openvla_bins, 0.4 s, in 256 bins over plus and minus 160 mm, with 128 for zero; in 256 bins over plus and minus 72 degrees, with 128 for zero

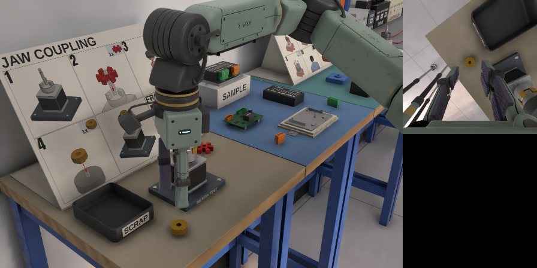R -39 87 680, -3 89 45, -31 -43 85, 44. Camera 1322, -1 -89 -45

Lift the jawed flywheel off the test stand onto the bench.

129 68 123 128 145 148 170
